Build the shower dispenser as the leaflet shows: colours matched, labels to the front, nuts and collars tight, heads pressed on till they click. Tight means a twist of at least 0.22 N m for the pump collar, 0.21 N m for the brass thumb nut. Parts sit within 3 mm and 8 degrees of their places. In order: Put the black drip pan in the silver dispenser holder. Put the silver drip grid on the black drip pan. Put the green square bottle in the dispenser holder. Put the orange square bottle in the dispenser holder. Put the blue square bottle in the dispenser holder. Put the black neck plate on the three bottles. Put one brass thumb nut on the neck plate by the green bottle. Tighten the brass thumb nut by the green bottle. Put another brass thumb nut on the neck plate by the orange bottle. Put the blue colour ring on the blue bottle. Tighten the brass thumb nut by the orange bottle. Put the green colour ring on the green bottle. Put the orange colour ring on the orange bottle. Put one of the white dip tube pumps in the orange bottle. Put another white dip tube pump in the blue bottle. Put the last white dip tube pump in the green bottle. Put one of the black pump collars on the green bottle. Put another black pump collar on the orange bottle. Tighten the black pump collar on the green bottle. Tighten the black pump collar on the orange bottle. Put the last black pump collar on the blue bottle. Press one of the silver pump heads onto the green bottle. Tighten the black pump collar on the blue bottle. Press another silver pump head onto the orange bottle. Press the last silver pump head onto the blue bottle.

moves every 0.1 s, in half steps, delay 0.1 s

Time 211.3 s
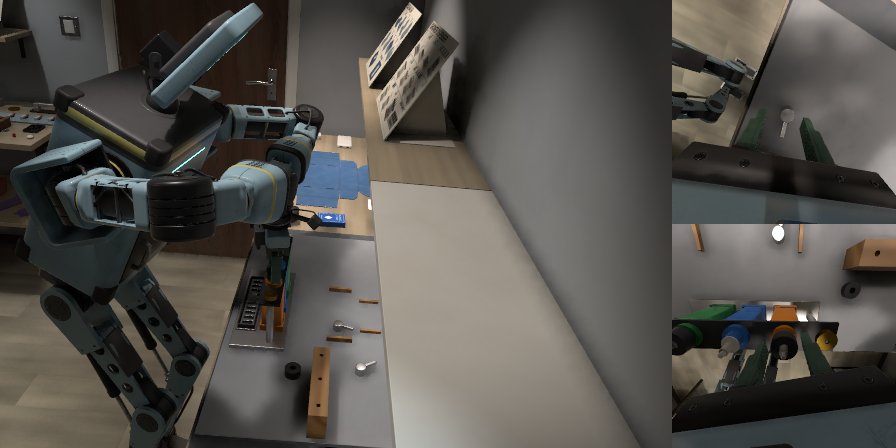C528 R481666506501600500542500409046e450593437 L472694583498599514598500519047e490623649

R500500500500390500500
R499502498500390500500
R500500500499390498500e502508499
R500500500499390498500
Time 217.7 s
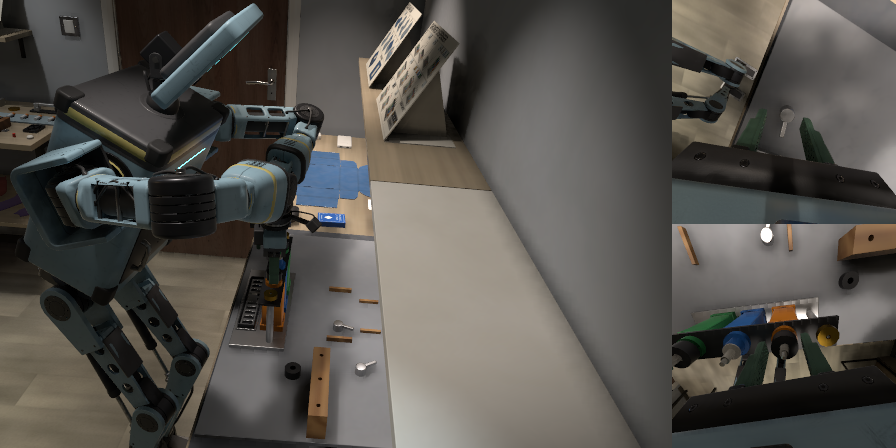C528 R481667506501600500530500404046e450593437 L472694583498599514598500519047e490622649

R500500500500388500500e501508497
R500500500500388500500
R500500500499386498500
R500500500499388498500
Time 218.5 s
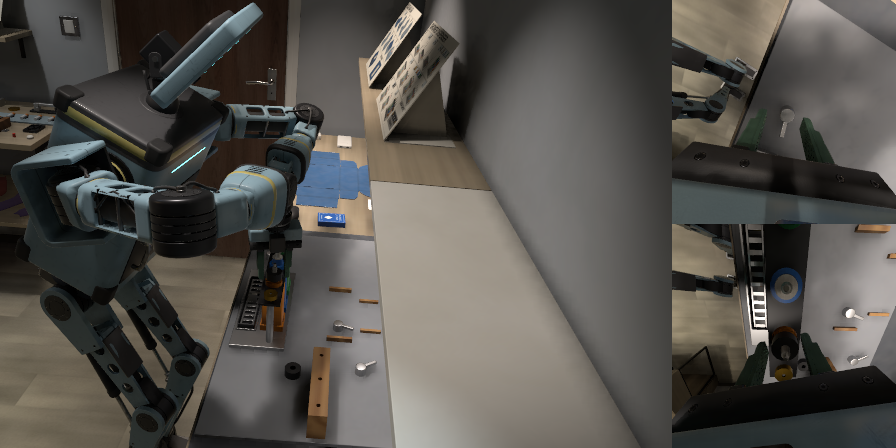C528 R481667506500600500590499543046e451599435 L472694583498599514598500519047e490622649

R502500499499388498500
R500502500499388498500
R500502500500388500500e501510497
R500500500500414500460
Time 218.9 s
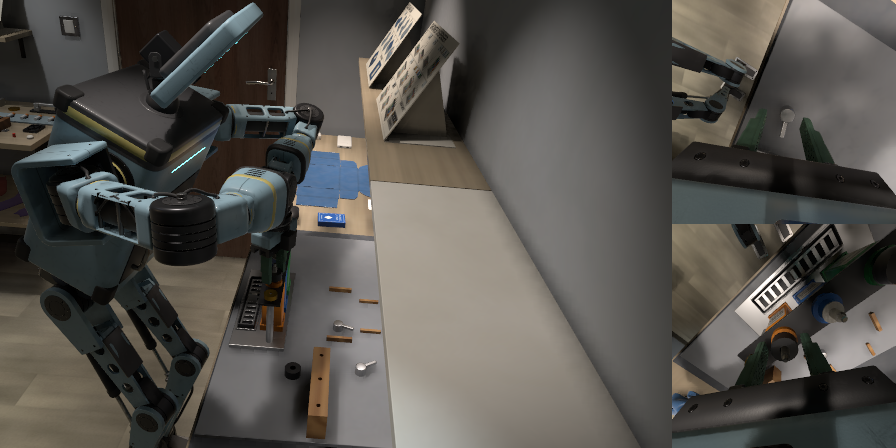C528 R481667506501600500526499596046e451601435 L472694583498599514598500519047e490622649

R500498500500458500460
R500498500500490500464
R500500500
hold
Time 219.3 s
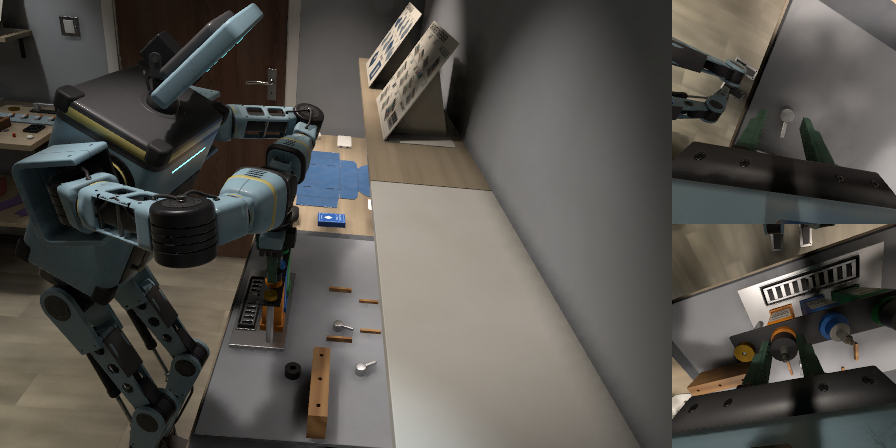C528 R481667506501600500509499600034e451601435 L472694583498599514598500519047e490622649

hold
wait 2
R500500500500546500500
R500500500500592500500e499488503
R500500500500606500500
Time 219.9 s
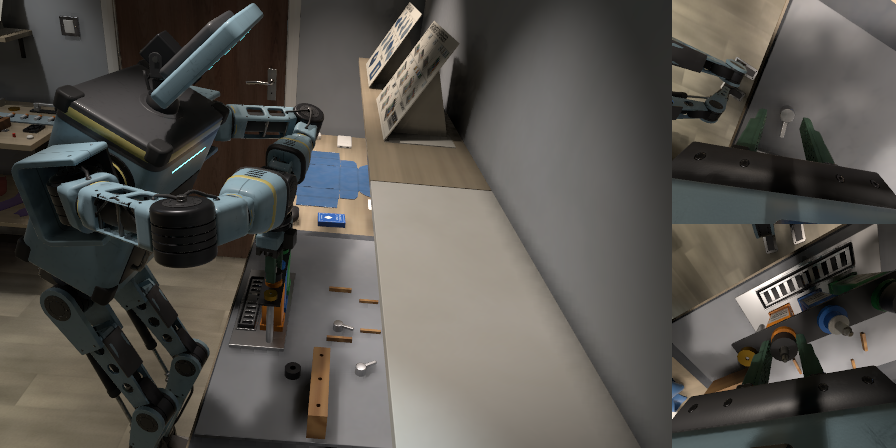C528 R481667506501600500542499591034e451600435 L472694583498599514598500519047e490622649

R500500500501608502500
R500500500501610502500e498488501
R500500500501610502500
R498500501500608500500
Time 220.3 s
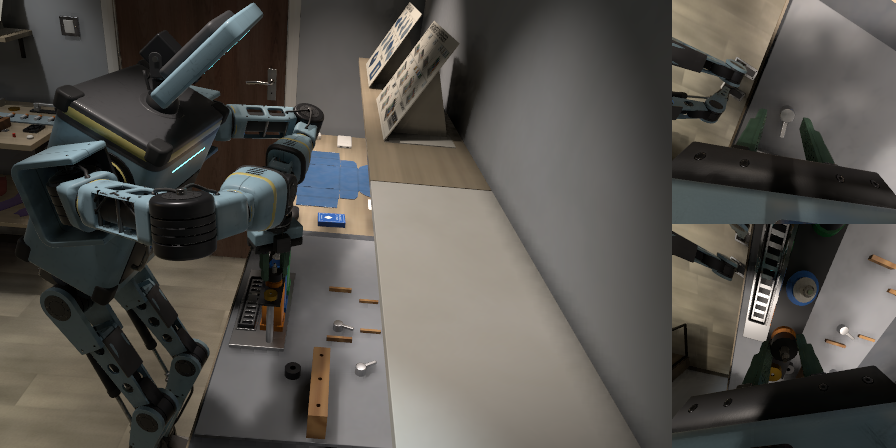C528 R481667506501600501595499530034e451598435 L472694583498599514598500519047e490622649

R498500501501608502500e499490503
R498500501501610502500
R500500500501610502500e499484503
R498500501501608502500
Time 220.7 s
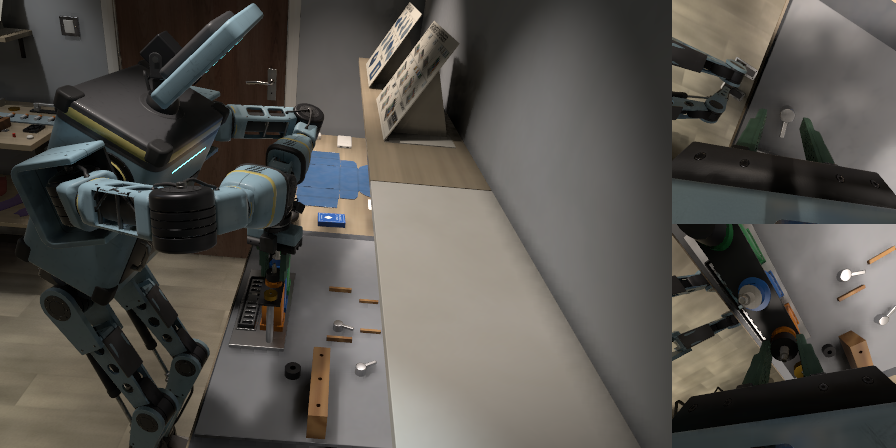C528 R481667506501600500587499450034e450595436 L472694583498599514598500519047e490622649

R498500501501608502500
R498500501501610502500e498490501
R500500500502610503500
R498500501502608503500e499486506
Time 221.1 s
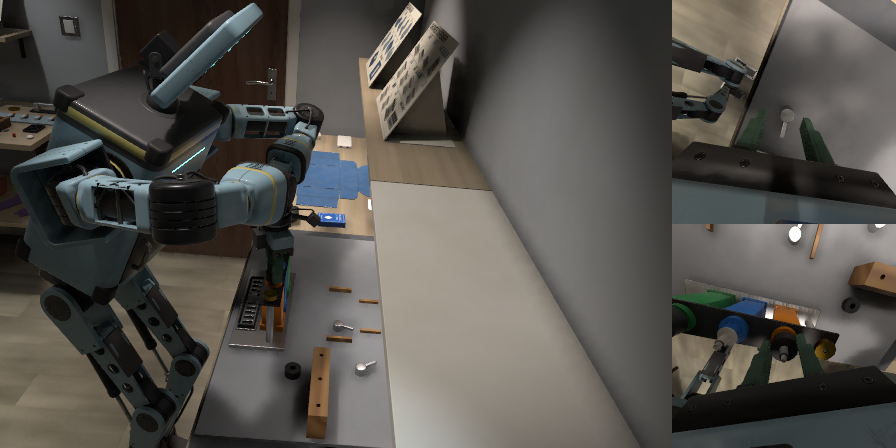C528 R481667506501600500522500402034e450593437 L472694583498599514598500519047e490622649

R498500501501608502500
R498500501501610502500
R498500501503604501500e497488502
R498500501503574501500
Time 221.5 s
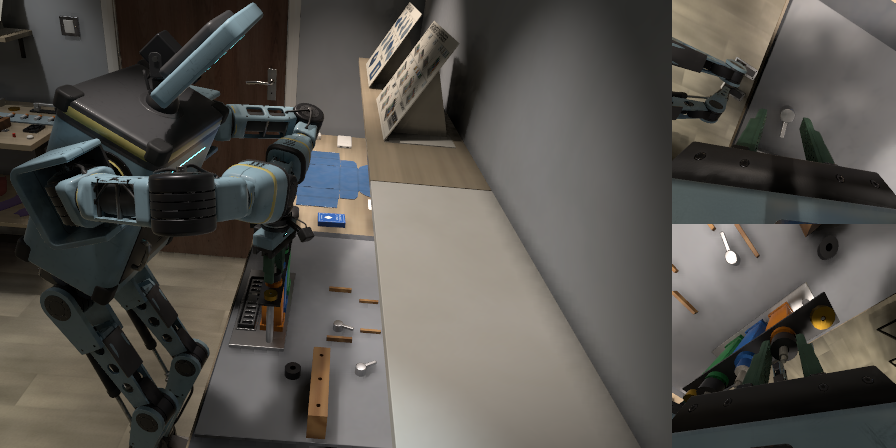C528 R481667506501600500444500417034e450590438 L472694583498599514598500519047e490622649

R499500503500542500500
R501498502500528500500
R501498502503526501500
R501498502503526501500
